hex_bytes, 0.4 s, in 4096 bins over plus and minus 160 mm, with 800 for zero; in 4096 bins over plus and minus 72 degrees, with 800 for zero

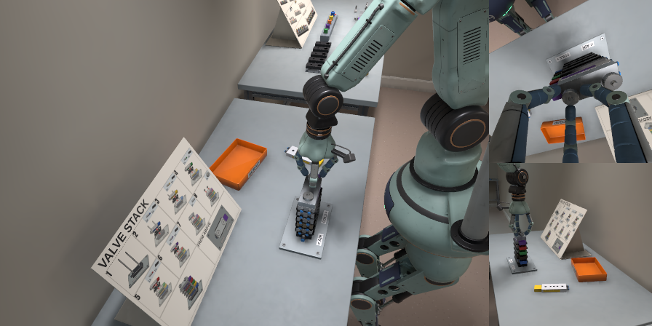R 144 704 687, -1 100 0, -95 0 -31, 35, tips 0 -26 146, 22 13 147, -22 13 147. Base. Camera 887, -4 68 73, 100 6 0

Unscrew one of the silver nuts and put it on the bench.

8008008008097F7DA3C19800800800800800800800800800800800800
